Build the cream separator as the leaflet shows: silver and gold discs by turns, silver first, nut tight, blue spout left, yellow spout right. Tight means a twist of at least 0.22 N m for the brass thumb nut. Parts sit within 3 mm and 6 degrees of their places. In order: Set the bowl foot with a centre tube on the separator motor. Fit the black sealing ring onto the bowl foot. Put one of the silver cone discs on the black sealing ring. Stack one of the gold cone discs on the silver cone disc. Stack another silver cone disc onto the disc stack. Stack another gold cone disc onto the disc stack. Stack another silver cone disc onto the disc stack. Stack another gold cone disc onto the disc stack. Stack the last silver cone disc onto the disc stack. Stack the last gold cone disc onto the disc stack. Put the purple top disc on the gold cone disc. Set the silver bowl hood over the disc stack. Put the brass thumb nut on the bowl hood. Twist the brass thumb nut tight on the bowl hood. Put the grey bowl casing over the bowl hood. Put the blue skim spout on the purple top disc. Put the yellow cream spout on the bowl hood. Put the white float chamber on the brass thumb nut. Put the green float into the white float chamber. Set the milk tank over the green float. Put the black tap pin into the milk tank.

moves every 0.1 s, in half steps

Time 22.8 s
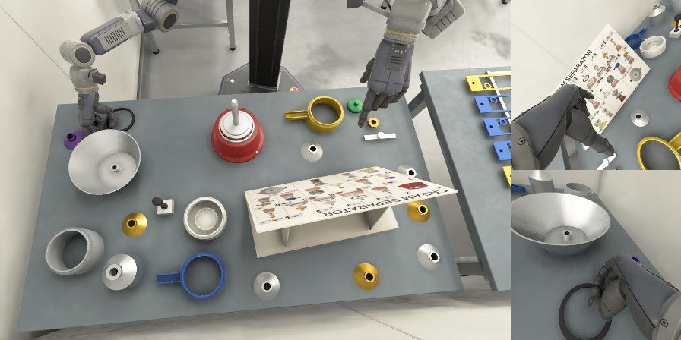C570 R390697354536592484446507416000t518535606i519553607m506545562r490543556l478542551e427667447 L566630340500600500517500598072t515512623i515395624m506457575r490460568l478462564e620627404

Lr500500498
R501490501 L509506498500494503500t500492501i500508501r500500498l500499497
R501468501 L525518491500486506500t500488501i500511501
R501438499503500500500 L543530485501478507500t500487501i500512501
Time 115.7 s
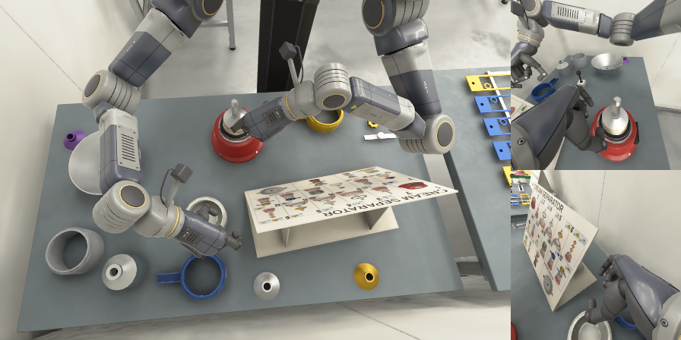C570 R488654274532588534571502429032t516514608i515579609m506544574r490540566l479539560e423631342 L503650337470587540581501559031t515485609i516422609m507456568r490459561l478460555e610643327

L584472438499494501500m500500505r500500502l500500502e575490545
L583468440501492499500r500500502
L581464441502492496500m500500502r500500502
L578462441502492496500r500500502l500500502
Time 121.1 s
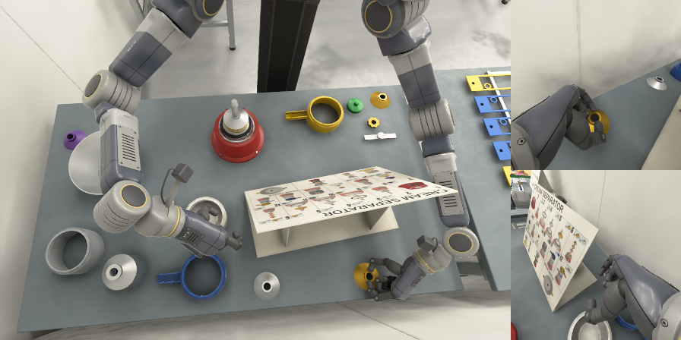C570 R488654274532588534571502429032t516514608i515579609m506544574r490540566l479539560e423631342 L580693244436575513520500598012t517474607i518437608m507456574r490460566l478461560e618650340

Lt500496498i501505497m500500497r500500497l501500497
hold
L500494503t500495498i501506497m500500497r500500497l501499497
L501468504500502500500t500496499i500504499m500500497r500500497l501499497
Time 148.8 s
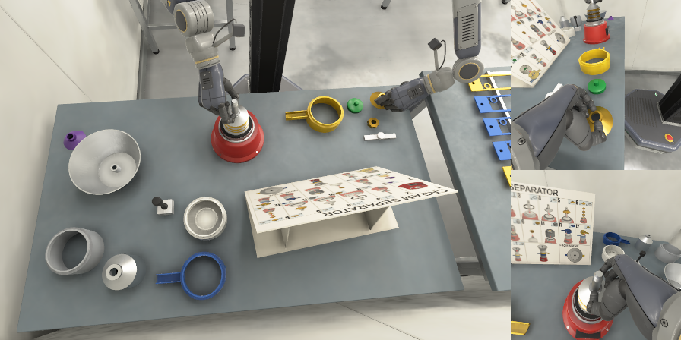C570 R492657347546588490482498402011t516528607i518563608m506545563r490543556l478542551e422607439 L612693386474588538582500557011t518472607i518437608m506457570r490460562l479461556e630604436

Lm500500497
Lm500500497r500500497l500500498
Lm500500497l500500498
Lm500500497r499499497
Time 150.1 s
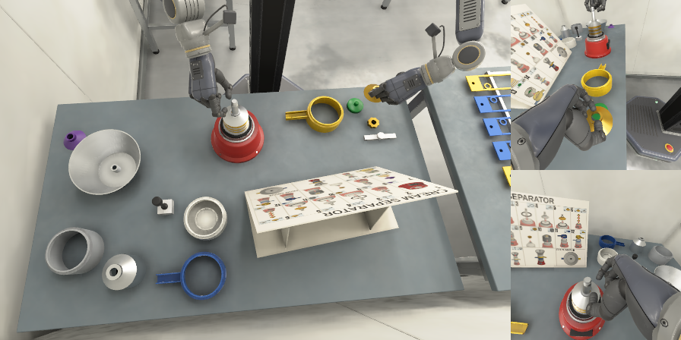C570 R486648348546588489479498402018t516523607i517569608m506545563r490543556l478542551e418602440 L598676381474589538582499557012t518472607i518436608m506455563r490457556l478459551e634600443

R436438488500524500500t499490501i498513501m500500506r500499503l501497504 L408444475e503496492
R418458477500530500500m500500506r500499506l500499504 L407446473e501498483
R404478473500532500500m500500506 L407448473499500501500e500498473
R398494473500534500500m500499505l500500502e481476509 L405450475e498498464
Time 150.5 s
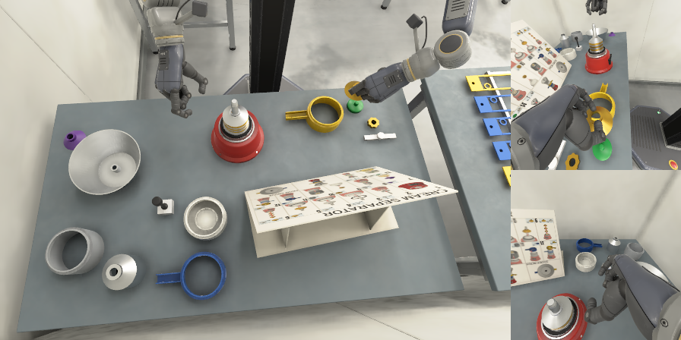C570 R467640342542588479457498410032t515515608i515580609m506544572r490541563l478540556e416600444 L577665375474589538582500557012t518472607i518436608m506455563r490457556l478459551e635599439

R395504476500534500500r500500502l501500502e483476505 L402452475e494500454
R396510477500534500500r500500502e497494511 L404454473e490500447
R395516481500534500500r500500502l500500502 L404454473e488498441
R397520487500532500500l500500502 L405456475e482496435
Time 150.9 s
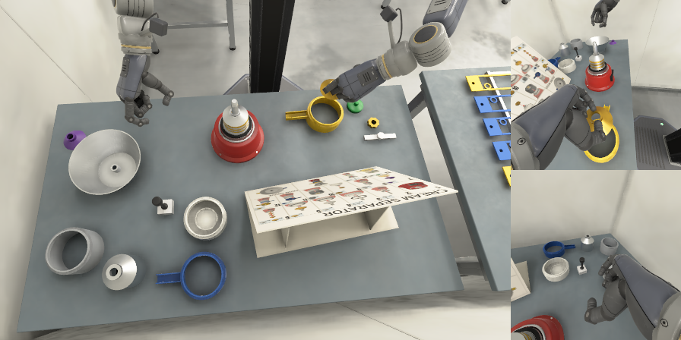C570 R444643336536588469436499423032t515515608i515580609m506543574r490541565l478540558e414597446 L556655368474589538582500557012t518472607i518436608m506455563r490457556l478459551e633599428

R397522490500534500500r500499501 L405456475
R397524493499534501500r500499501 L404456473
R401528497499534501500l501499501 L404458473
R399530501500534500500e513516496 L402460472e459484418
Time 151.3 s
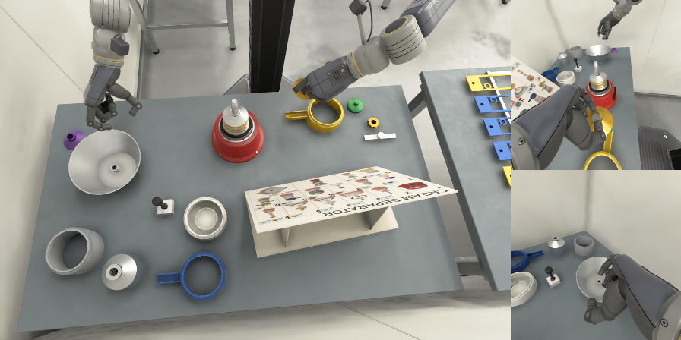C570 R421649334527588461418499442032t515515608i515580609m506543574r490540566l479539560e417601448 L534645362474589538582500557012t518472607i518436608m506455563r490457556l478459551e627597412

R399532504500534500500e509512492 L401462473e452480417
R402534507500534500500e512514489 L401462473499500501500e444480422
R405538510500534500500e515518487 L404464473e436480426
R404538516500534503500 L404468473e430478431
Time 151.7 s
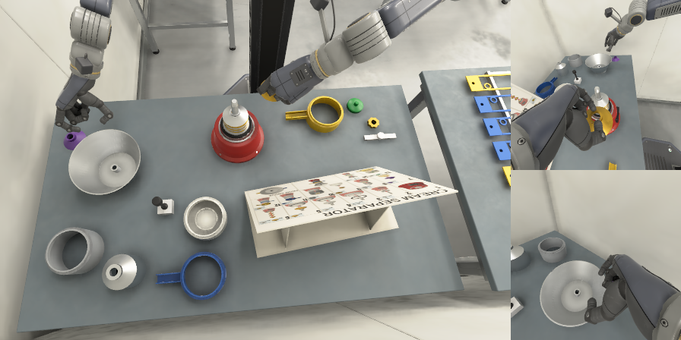C570 R398657335516588456406500465032t515515608i515580609m506543574r490540566l479539560e419603446 L512638355474589539583499556012t518472607i518436608m506455563r490457556l478459551e615592394

R407540519499534501500 L401472473e423478438
R410544522500534500500e518520476 L401478473e415478444
R412550525500534500500e516518470 L419492478e424484460
R418554528500534500500e510512467 L447512486
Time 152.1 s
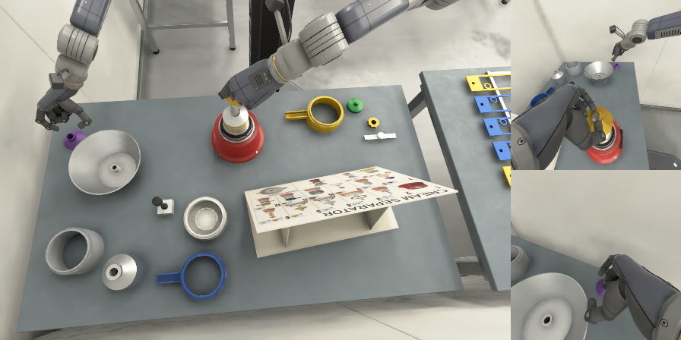C570 R377668339505588453400500490032t515515608i515580609m506543574r490540566l479539560e423607441 L492635349474589539583499556012t518472607i518436608m506455563r490457556l478459551e598588382

R425558530501534501500e507508459 L474516491
R433566530500534503500e506508452 L493510498
R449566524499530501500
R472558514499522501500
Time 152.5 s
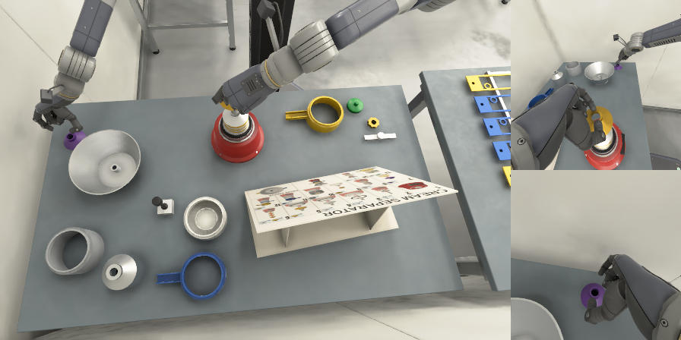C570 R363683344494588453401500513032t515515608i515580609m506543574r490540566l479539560e424609432 L490637348474589538582500557012t518472607i518436608m506455563r490457556l478459551e594588381

R491538508500514500500 L503498503
R498516504
hold
hold
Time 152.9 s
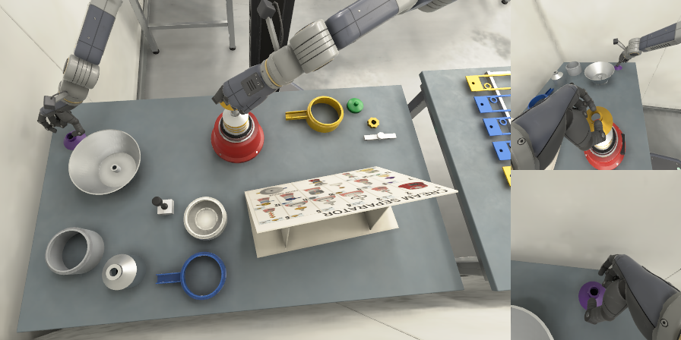C570 R362687345492588453402501517032t515515608i515580609m506543574r490540566l479539560e425609428 L490637348474589538582500557012t518472607i518436608m506455563r490457556l478459551e594588381

hold
hold
hold
R503496500 L505498503
R504494502
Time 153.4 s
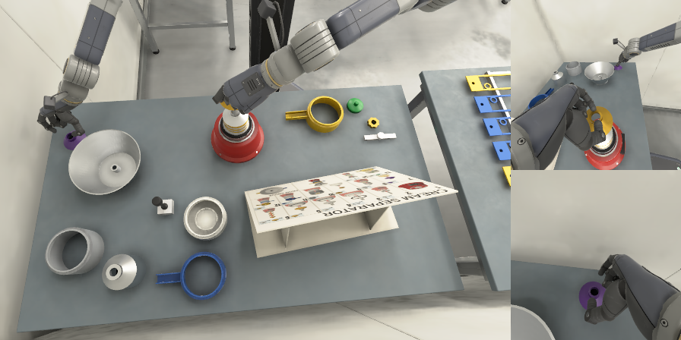C570 R362686344492588453402500517032t515515608i515580609m506543574r490540566l479539560e425609428 L490637348474589538582500557012t518472607i518436608m506455563r490457556l478459551e594588381

hold
hold
hold
R501514501t501505498i501495498 L503518503
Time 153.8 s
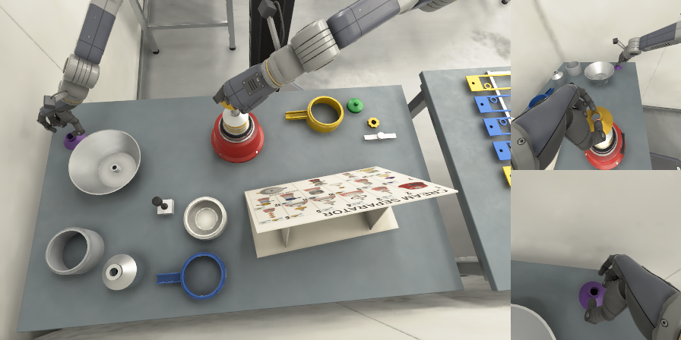C570 R362686345492588453402500517032t515515608i515580609m506543574r490540566l479539560e425609428 L491637348474589538582500557012t518472607i518436608m506455563r490457556l478459551e594588381

R503528500500500503500 L503540503
R504528502 L503562503
R503522503t501504500i501495500 L501572501
R503512503 L503564503
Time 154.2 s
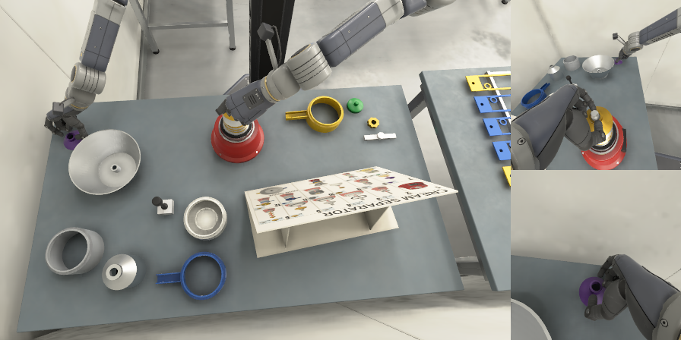C570 R362693344491588454402499517023t517521607i517573608m506543574r490540566l479539560e427610424 L491651348474589538583500556012t518472607i518436608m506455563r490457556l478459551e591594384

Rt500503500i500495500 L503544503500500500500e485512508
Ri500495500 L501522504
Ri500495500
Rt501503500i501495500
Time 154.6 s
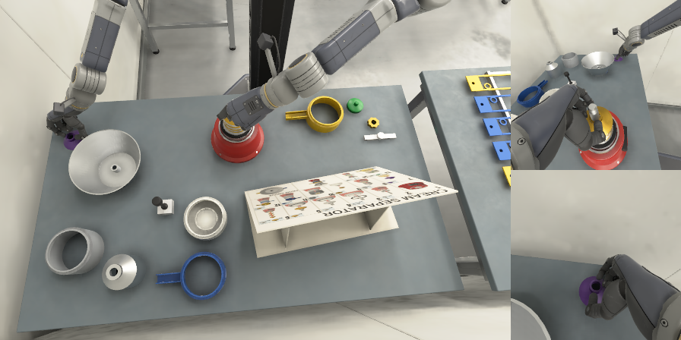C570 R362693344491588453402499517017t516523606i517567608m506543574r490540566l479539560e427609423 L491656348474589538583500556012t517472607i518436608m506455563r490457556l478459551e590596385

Rt501504500i501495500
Rt501504500i501495500
Rt500504500i500495500
Rt500500499i500499499
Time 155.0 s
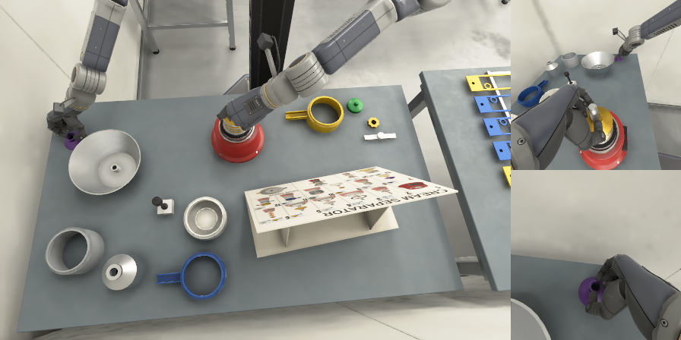C570 R362693344491588453402499517012t517526607i518563608m506543574r490540566l479539560e427609423 L491656348474589538583500556012t517472607i518436608m506455563r490457556l478459551e590596385

Rt500502498i500497498m500500498r500501498l500501498
Rt500504498i501496497m500500497r500500497l501500497
Rt500505499i501495498m500500497r500500497l501500497
R501492501m500500497r500500497l501500497 Lt499498499i501505498
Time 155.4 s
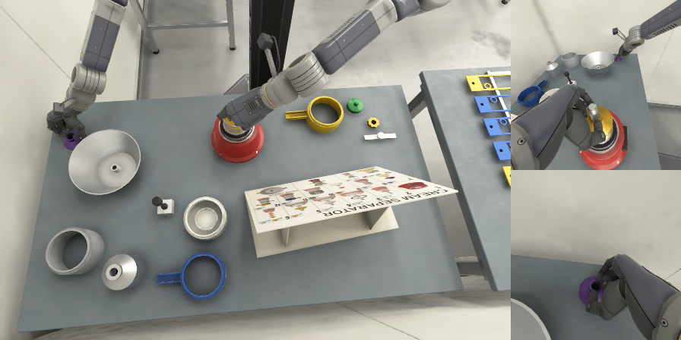C570 R362693344491588453402499517011t517528607i518564608m506544571r490540563l479539557e427609423 L491656348474589538583500556012t517472607i518436608m506455563r490457556l478459551e590596385

R501468501500496500500m500500497r500500497 L501498501t499499499i500502499
R503440500500490500500m500500497r500500497l500500498e486496545 L504494499t500501500i500499500
R511416498500482500500m500500497r500500497l500500498e480490558 L510472491t500502500i500498500
R520404493500474500500e478486560 L517448483t500504501i500496500
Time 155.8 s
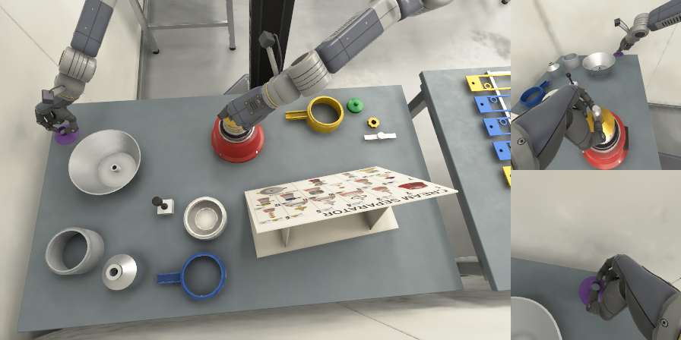C570 R364679344496588453400499507011t517528607i518564608m506544567r490540560l479539554e424609432 L492652346474589538582500557014t517473607i518435608m506455563r490457556l478459551e591595385

R535404488500470500500m500500497r500501497l500501498e480482553 L527438482499502499500t499509501i499490500m500501504r500501502l500501501
R548410481499468499500e481480541 L539444489499506499500t499508500i498490500m500500506r500502506l501502505
R561418478499470499500e481478533 L562468512496508498500t499505499i499493499m500500506r500502504l500501504
R571426477500470500500m500501498r499501499l500501499 L582494534495508497500m500500506r500503504l501501506
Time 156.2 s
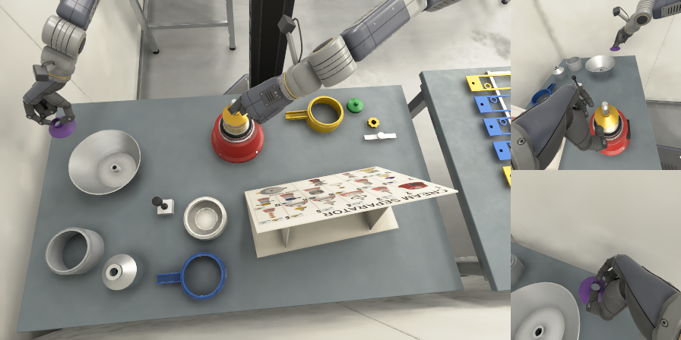C570 R375660339507588453401499485011t517528607i518564608m506544564r490541557l479540552e420605443 L503643346477590537585500553027t516482607i516425608m506455569r490459560l478460555e599591384

R579434478500470500500 L589516549495510497500m500501505r500502504
R586442479500470500500 L590528556496512498500m500501504l501501504e568522555
R587450481500470500500r500501499l500501499 L586536557496512498500l500500502e563520559
R589456482499470499500e484482506 L579538555496510496500r500500502e555518561
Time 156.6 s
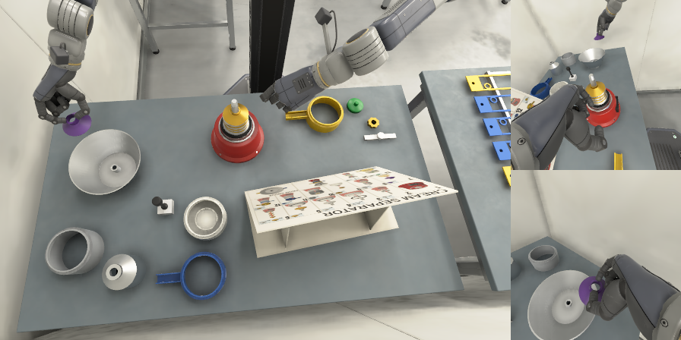C570 R395648335517588456407499463011t517528607i518564608m506545563r490542556l478542551e418602446 L522649358481592535589500546027t516482607i516424607m506456574r490461564l479461559e614596397

R593462484500470497500e484484503 L564532548496508496500e541516552
R596466487501470499500e489488499 L546524534497508497500r500499501e528510537
R600472491500470500500e492490497 L524512518r500499501e513504518
R601474493500470500500e492490497 Le503500503
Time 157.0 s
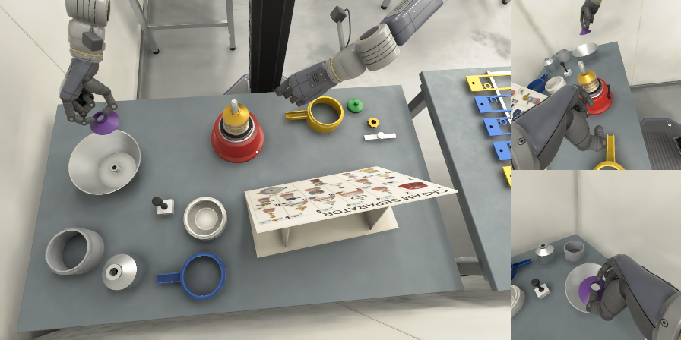C570 R416641333526588461418499443011t517528607i518564608m506545563r490542556l478542551e416599447 L530654364484593534590500543027t516482607i516424607m506456574r490460566l478461559e621599406

R601476496499470499500e493492493 L501500501
R601480499499470499500e493494490 L501500501500500500500
R599482503500470500500e494496487
R600482507500470500500e494498484
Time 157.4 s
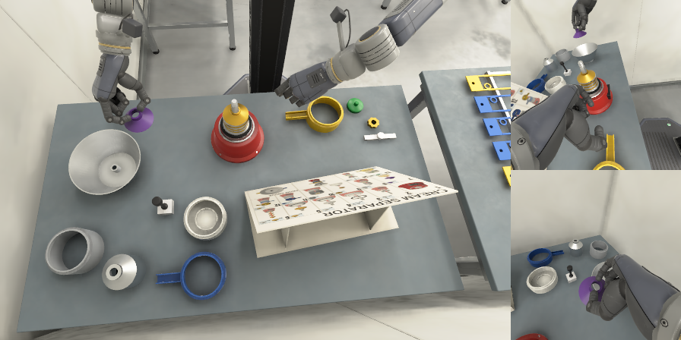C570 R439637333534588468433499426011t517528607i518564608m506545563r490542556l478542551e415598445 L530654364484593534590500543027t516482607i516424607m506456574r490460566l478461559e621599406

R603486510500470500500e494498481 L501498501
R603488513500470500500e497498479
R603490516501470499500e498500477
R601492520500470497500e499502474
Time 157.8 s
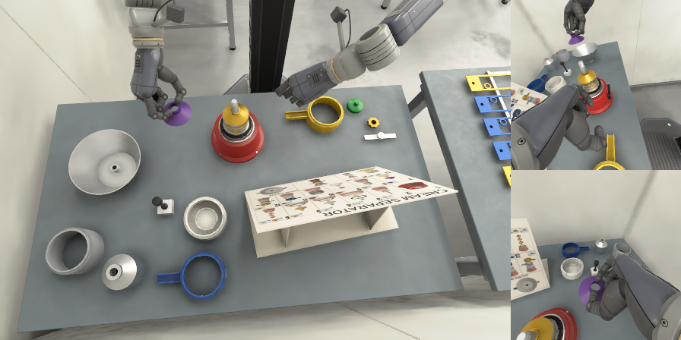C570 R461635336541588477452500413011t517528607i518564608m506545563r490542556l478542551e414598441 L530654364484593534590500543027t516482607i516424607m506456574r490460566l478461559e621598406

R601494523499470499500e500504473
R599494527500470500500e503506470
R597498531500472500500e506508471
R592502531500474500500
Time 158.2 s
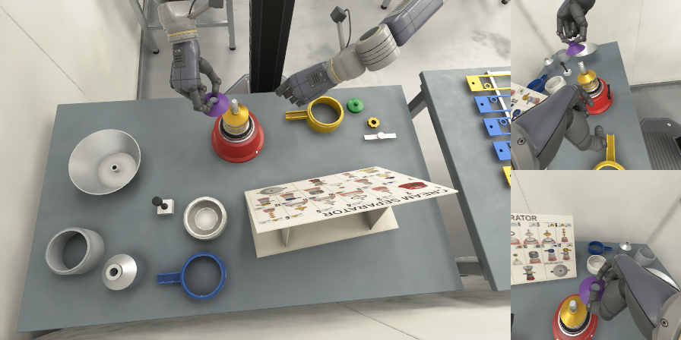C570 R483635343545588486472499404011t517528607i518564608m506545563r490542556l478542551e415600435 L530654364484593534590500543027t516482607i516424607m506456574r490460566l478461559e621599406

R572506527500478500500
R550510523499482499500
R525506513499490499500
R507502507
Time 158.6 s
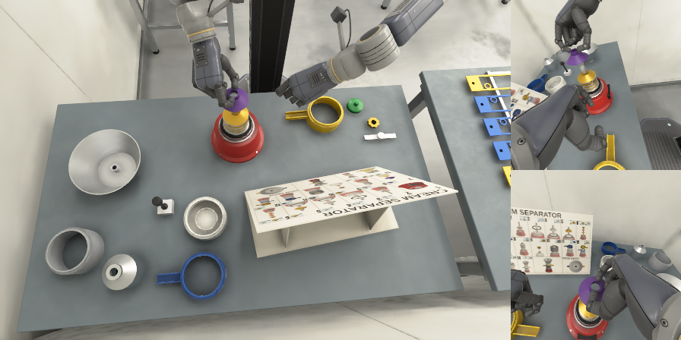C570 R492636346547588491482499402011t517528607i518564608m506545563r490542556l478542551e416601432 L530654364484593534590500543027t516482607i516424607m506456574r490460566l478461559e621599406

R500500503
hold
hold
R500502506503500500500
